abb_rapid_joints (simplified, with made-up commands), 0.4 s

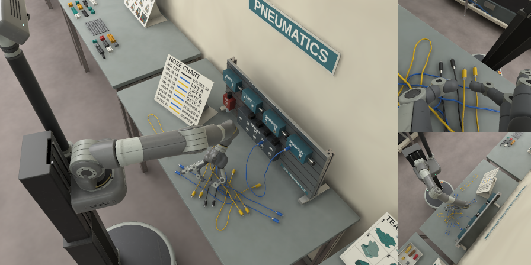R joints 8 82 41 75 161 -114 124, 511 48 59, -53 -50 -68, -77 63 13, 22, tips 0 -25 157, 30 121 161, 0 20 159, -30 124 158. Torso joints 954. Base. Camera 298 -835 1515, 14 63 -76, 97 -24 -2
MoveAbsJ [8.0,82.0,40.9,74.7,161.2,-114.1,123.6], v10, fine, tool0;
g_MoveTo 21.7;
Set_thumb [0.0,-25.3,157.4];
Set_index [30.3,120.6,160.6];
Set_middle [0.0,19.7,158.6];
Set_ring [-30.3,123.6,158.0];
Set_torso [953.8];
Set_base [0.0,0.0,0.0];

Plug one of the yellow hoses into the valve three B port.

MoveAbsJ [8.5,82.1,40.8,74.8,161.8,-113.2,124.0], v20, fine, tool0;
g_MoveTo 22.7;
Set_thumb [0.0,-24.4,157.7];
Set_index [30.3,126.1,155.5];
Set_middle [0.0,21.9,160.1];
Set_ring [-30.3,125.2,156.5];
Set_base [0.1,0.0,0.0];
